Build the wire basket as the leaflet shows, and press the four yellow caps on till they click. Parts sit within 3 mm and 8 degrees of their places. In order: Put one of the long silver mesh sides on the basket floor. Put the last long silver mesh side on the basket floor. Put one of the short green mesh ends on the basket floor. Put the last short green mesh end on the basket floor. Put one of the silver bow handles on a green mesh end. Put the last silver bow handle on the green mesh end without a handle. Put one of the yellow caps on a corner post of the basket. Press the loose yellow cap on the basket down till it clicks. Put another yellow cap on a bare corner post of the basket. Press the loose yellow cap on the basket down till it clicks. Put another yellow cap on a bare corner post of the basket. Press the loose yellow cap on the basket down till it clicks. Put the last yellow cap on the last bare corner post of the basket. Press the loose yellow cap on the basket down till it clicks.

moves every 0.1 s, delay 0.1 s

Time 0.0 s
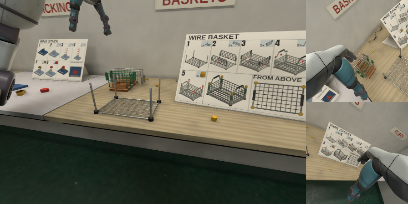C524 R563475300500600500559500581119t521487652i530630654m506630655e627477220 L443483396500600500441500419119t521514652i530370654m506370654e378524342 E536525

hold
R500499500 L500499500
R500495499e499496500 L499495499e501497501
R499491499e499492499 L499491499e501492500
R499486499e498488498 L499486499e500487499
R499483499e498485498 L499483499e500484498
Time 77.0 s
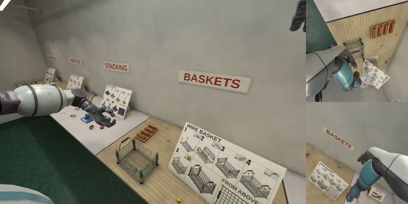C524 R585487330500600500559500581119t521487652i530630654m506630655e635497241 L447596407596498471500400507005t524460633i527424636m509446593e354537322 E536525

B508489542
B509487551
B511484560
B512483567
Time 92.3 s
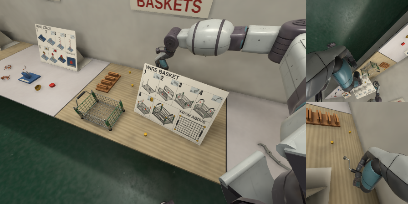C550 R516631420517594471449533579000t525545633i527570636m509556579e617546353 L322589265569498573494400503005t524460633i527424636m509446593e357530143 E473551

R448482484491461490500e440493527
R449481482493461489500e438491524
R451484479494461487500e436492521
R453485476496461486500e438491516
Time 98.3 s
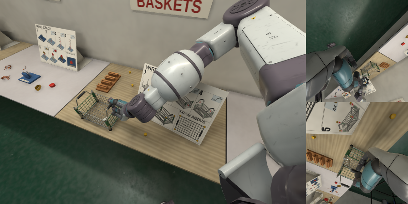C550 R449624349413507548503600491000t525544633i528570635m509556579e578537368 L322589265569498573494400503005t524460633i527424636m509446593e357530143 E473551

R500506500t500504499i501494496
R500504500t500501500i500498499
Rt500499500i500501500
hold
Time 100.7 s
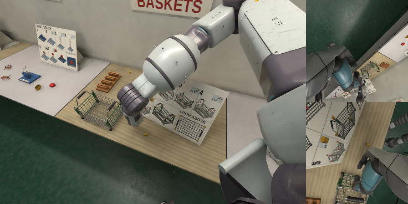C550 R470637343442563552546578457013t524535633i526582635m509555593e573526368 L322589265569498573494400503005t524460633i527424636m509446593e358530143 E473551

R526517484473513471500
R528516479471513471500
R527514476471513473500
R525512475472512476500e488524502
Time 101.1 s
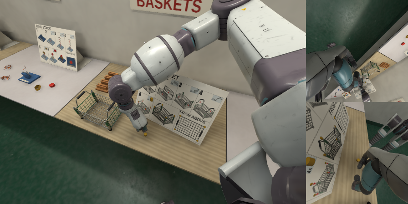C550 R483644335482594527559533426014t524535633i526582635m509555593e566532369 L322589265569498573494400503005t524460633i527424636m509446593e357530143 E473551

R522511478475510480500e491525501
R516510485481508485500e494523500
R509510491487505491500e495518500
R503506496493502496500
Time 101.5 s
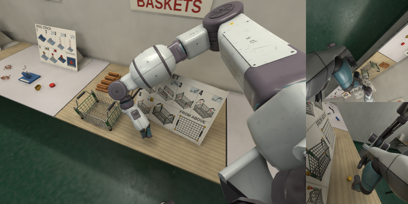C550 R492649326509600497551493414014t524535633i526582635m509555593e563542370 L322589265569498573494400503005t524460633i527424636m509446593e357530143 E473551

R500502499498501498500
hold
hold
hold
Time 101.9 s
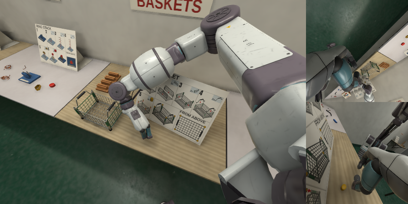C550 R493650325511599493550488414014t524535633i526582635m509555593e562545370 L322589265569498573494400503005t524460633i527424636m509446593e358530143 E473551

R500496501500494500500
R499494503500486500500
R498498508500477500500e475494501
R497504513500469500500e467495500
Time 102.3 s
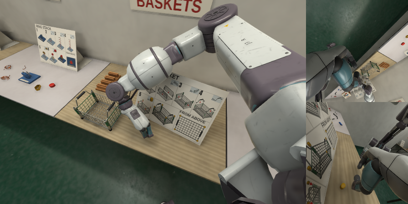C550 R492649326512599494561488422014t524535633i526582635m509555593e559544370 L322589265569498573494400503005t524460633i527424636m509446593e357530143 E473551

R496506517500462500500e462494499
R496504520501459499500e463492498
R497500518501460499500e469489497
R497495515501464500500e477485497
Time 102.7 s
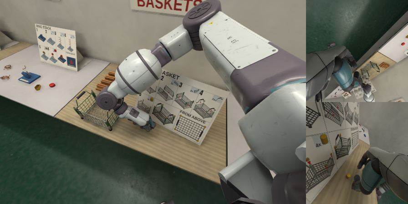C550 R491651333513599500593488465014t524535633i526582635m509555593e546541369 L322589264569498573494400503005t524460633i527424636m509446593e358530142 E473551

R498496510501473500500
R500502505501482499500
R500502503502490500500
R500501501501496500500
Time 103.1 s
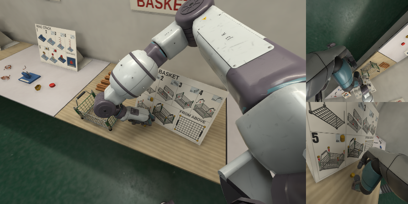C550 R490650338512599505599488499014t524535633i526582635m509555593e539537369 L322589265569498573494400503005t524460633i527424636m509446593e357530143 E473551

hold
hold
R502507501
R503515503501501500500
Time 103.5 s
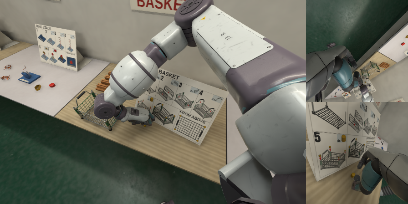C550 R491650338512599505599488501014t524535633i526582635m509555593e538537369 L322589265569498573494400503005t524460633i527424636m509446593e357530143 E473551

R504520503
R503520503
R502518501e496509499
R501514500
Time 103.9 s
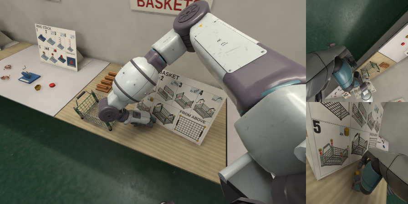C550 R492658339512599506599488500014t524535633i526582635m509555593e538542369 L322589265569498573494400503005t524460633i527424636m509446593e357530142 E473551

R500508499
hold
Rt499498503
Rt499497503
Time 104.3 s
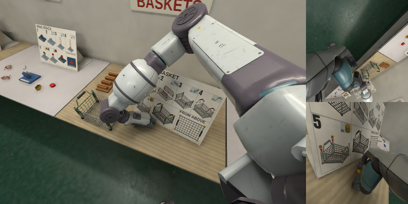C550 R492660339511599506599489500012t525536631i526582635m509555593e537544369 L322589265569498573494400503005t524460633i527424636m509446593e357530143 E473551

Rt499499503i500498500
R502503500t499502502i500495500
R502502500
R502501500t500503502i501495500
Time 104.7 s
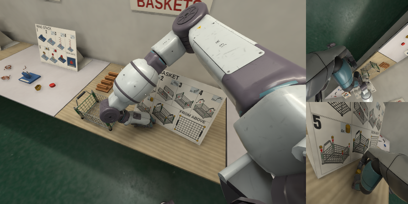C550 R492660339511599506599489500010t525537632i526579635m509555593e538543369 L322589265569498573494400503005t524460633i527424636m509446593e357530143 E473551

Rt500502501i501495500
R501501500t500502501i501495500
Rt500502501i501495500
Rt500499501i500498500
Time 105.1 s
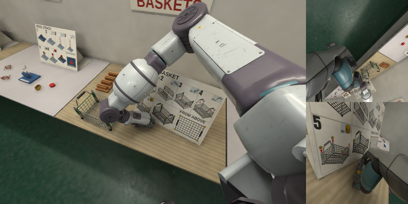C550 R492660339511599506599489500004t524539633i527573636m509555593e538543369 L322589265569498573494400503005t524460633i527424636m509446593e357530143 E473551

R501501499t500500499i500499499m500500499
Rt500502499i500497498m500499496
Rt500503499
R500500500t500504499i500496498m500500496
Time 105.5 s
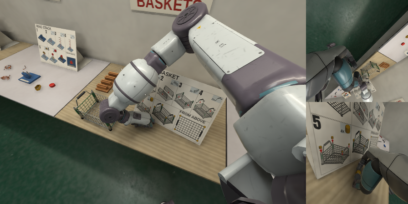C550 R492660339511599506599489500003t524539632i527572635m509554591e537543369 L322589265569498573494400503005t524460633i527424636m509446593e357530143 E473551

Ri501496499m500500496
Rm500500496
Rt501504499m500500496
R500499500m500500496
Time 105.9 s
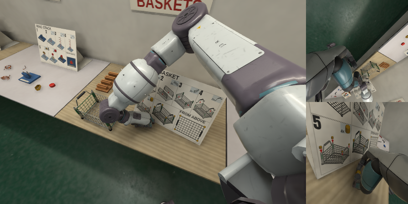C550 R492660339512599506599488500002t524540633i527571635m509554586e537543369 L322589265569498573494400503005t524460633i527424636m509446593e357530143 E473551

R500492499m500500496
R499483498
R493473492500501500500m500501497
R486466486500502500500
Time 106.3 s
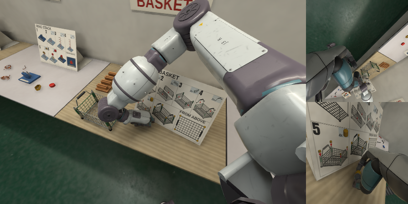C550 R492655338512599506599488500002t524540633i527571635m509554581e538541369 L322589265569498573494400503005t524460633i527424636m509446593e357530143 E473551

R477461484500503500500e484479497
R470460485500503499500e478478495
R464460488500503499500e475480494
R461462491499503500500e473482492
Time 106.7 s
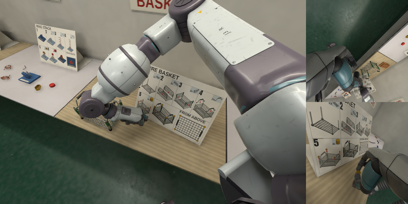C550 R481639332512599506599488496003t524540633i527571635m509555579e533533368 L322589265569498573494400503005t524460633i527424636m509446593e357530143 E473551

R459466493499503500500e472486492
R456468496500503500500e470487490
R453476498499503500500e467493489
R451485501499504500500e464498487
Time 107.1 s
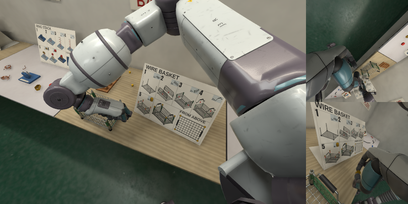C550 R464624329512599506599488492003t524540633i527571635m509555579e521526364 L322589265569498573494400503005t524460633i527424636m509446593e357530143 E473551

R457501504500503500500
R465514506501502500500
R480522505
R491520503500500501500
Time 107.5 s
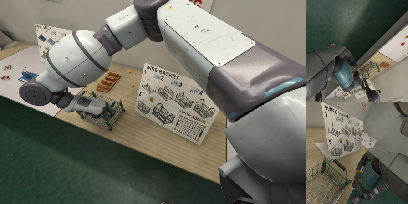C550 R447626331514599505598487488003t524540633i527571635m509555579e508528359 L322589265569498573494400503005t524460633i527424636m509446593e358530143 E473551

R498512501
hold
hold
hold
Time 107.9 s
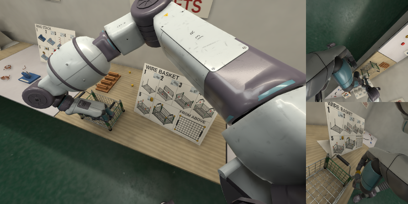C550 R446630331513599504599488488003t524540633i527571635m509555579e505533359 L322589265569498573494400503005t524460633i527424636m509446593e357530143 E473551

R498503503500500501500t501505498i500496498m500501499e499498500
R496506505500500502500i500495498
R497507504t501506498
R499507502
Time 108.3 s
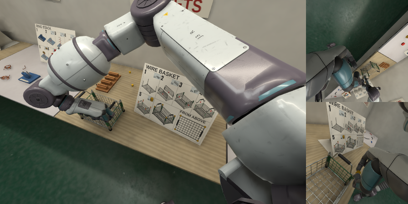C550 R445631332511599504599489488003t524540633i527571635m509556579e505532358 L322589264569498573494400503005t524460633i527424636m509446593e358530142 E473551

R500508500
R500508499t501504499i501496498
Rt500501499i500498499
R500502500t500499500i500501500
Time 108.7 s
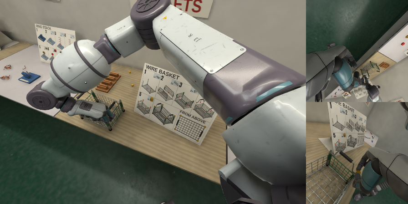C550 R445634332511599504599490488003t524540633i527571636m509556579e505534358 L322589264569498573494400503005t524460633i527424636m509446593e358530142 E473551

hold
Rt500499500i500501500
Ri500501500
Rt500497500i499503500
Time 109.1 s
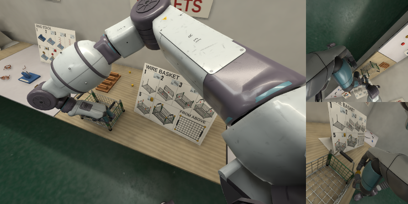C550 R445634332511599505599490488006t524539633i527573636m509556579e504535358 L322589264569498573494400503005t524460633i527424636m509446593e358530142 E473551

Rt500496500i499503500
Rt500497500i499503500m500500501
Rt500501500i500503499m500499506
R500499500m500498509
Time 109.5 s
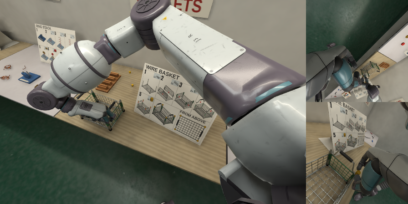C550 R445634332511599504599490488011t524535633i526577636m509556579e505535358 L322589264569498573494400503005t524460633i527424636m509446593e358530142 E473551

R500494500t500503501m500498509
R500489500t500502500m500500507
R500488501t500501500m500500505
R501490501t500501500i500499500m500500504e502492500
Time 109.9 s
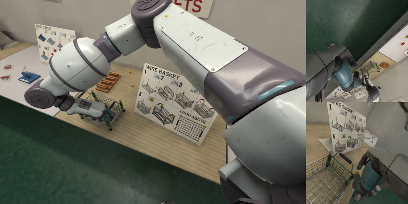C550 R445631332511599505599490488008t524538633i526578635m509554590e505533359 L322589264569498573494400503005t524460633i527424636m509446593e358530142 E473551

R500493501t500504500i500496500m500500502e501493499
hold
R500501500t500504500i500496500
R500502500t500503500i501496500
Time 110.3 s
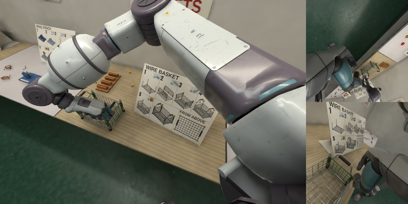C550 R444629333511599504599490488002t524542633i527575635m509554593e505532359 L322589265569498573494400503005t524460633i527424636m509446593e357530143 E473551

R500502501t500503500i501496500
R500504500t500503500i501495500
R500506500t500504500i500496500
R500507500t500504500i500496500
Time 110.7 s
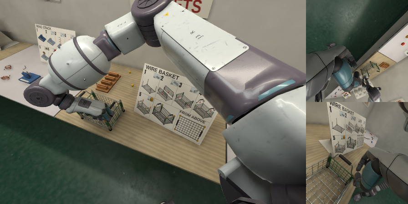C550 R444631333511599504599490488000t524545633i528569635m509554593e505532359 L322589265569498573494400503005t524460633i527424636m509446593e357530143 E473551

R500506500t500504500i500496501
R501506500i500497500
Rt500502501
Rt500499500
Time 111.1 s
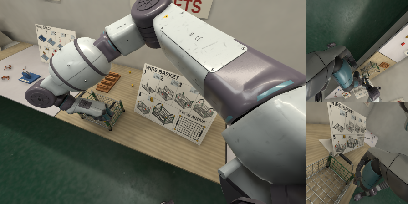C550 R444632334511599505599490488000t524549633i528566635m509554593e505534359 L322589265569498573494400503005t524460633i527424636m509446593e357530143 E473551

Rt501502499i501497498m500500498
Rt501504498i501495497m500499496
R500503500t501506498i501493497
R500494500t502511495i502488494m500500496
R501483501501501501500t503517491i504483490m500500496e504486501
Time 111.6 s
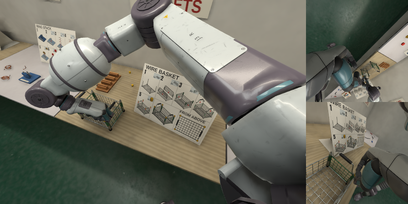C550 R444632333511599505599490488000t524550631i528564634m509553589e505534359 L322589265569498573494400503005t524460633i527424636m509446593e357530143 E473551

R506473505503505503500t503518491i504483489m500500496e514477504
R513471511506510506500i503484489m500500497e526475508
R520476523511520511500t502510494i502491493m500500501e543477513
R525484534514529515500t501495499i499506498m500500503e557480516
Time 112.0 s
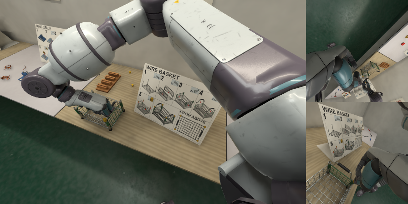C550 R448621337505599511597498477000t524551632i528564635m509554585e511526361 L322589265569498573494400503005t524460633i527424636m509446593e358530143 E473551

R525490542514535517500t501485501i498517500m500501508e563486515
R524495546513537516500t500484503i496517502e563492512
R521497549510538515500e560497509
R518501550507538515500e557503507
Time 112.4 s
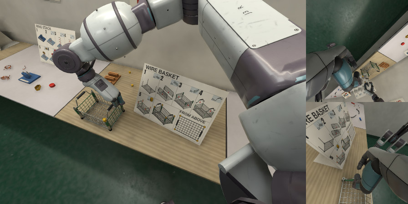C550 R457617355493594532571527435010t524537633i526580635m509554592e535519366 L322589265569498573494400503005t524460633i527424636m509446593e357530142 E473551

R516503551505539515500e553508505
R514504553503539514500e548509502
R513507554500539513500e542515501
R511510554497539513500e536520501
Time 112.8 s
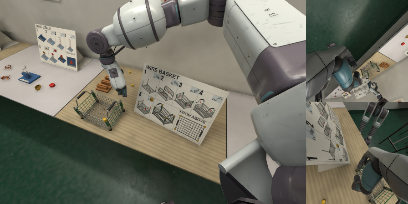C550 R464619378497591542518542411013t524534634i526582636m509555593e557522368 L322589265569498573494400503005t524460633i527424636m509446593e357530143 E473551

R509514554494539513500e530524501
R507516555492539513500e525525500
R505519554489539512500e517528500
R504524552486538512500e510534501
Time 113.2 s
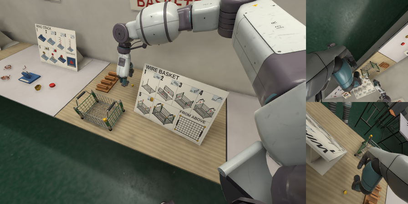C550 R467624400503595532458531414013t524534634i526582636m509555593e570531369 L322589265569498573494400503005t524460633i527424636m509446593e357530143 E473551

R502530549484537511500e504539501
R501535545482535511500e498543500
R499540537482530510500e492545498
R498540528484525509500e490543497
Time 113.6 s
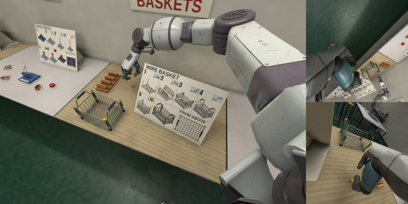C550 R468637419500600505417503445014t524534634i526582636m509555593e571546369 L322589264569498573494400503005t524460633i527424636m509446593e358530142 E473551

R497536515488518507500e492534497
R498526506493510504500
R498512501498504502500
R499505499500501501500
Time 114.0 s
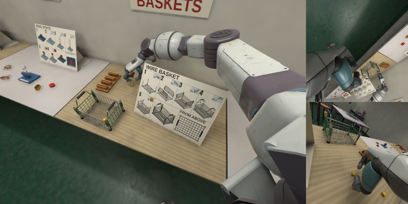C550 R468650424492599490407489466014t524534634i526582636m509555593e567560368 L322589264569498573494400503005t524460633i527424636m509446593e358530142 E473551

hold
hold
hold
hold
R496506497
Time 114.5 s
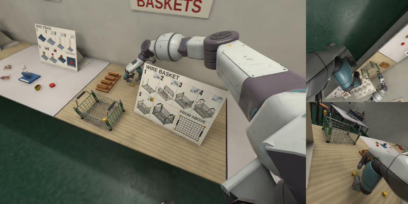C550 R467650424492599490407489466014t524534634i526582636m509555593e567561368 L322589264569498573494400503005t524460633i527424636m509446593e358530142 E473551

R493513495
R493519495500500501500
R494520497
R497518498
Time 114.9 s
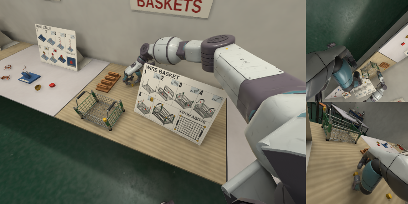C550 R465656423491599490407488466014t524534634i526582636m509555593e566564367 L322589265569498573494400503005t524460633i527424636m509446593e358530143 E473551

R499514499
R501507500
R500504500
R500504500t500499500
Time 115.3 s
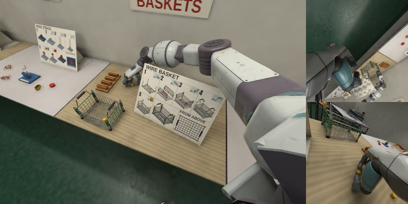C550 R464660423491599491407488466013t524535633i526582636m509555593e564568367 L322589265569498573494400503005t524460633i527424636m509446593e357530143 E473551

hold
Rt500501501i500498500
R500502500t500504501i501495500
Ri501495500
R499501499i501495500
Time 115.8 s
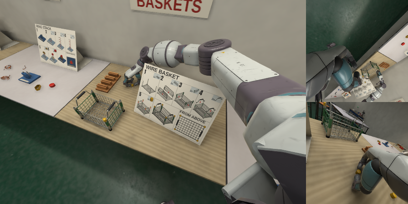C550 R465660423491599491407488466009t524537633i526579636m509555593e564568367 L322589265569498573494400503005t524460633i527424636m509446593e357530143 E473551

Ri501495500
Rt500501501i500495500
R500500500t500502501i500495500
Rt500499500i500499499
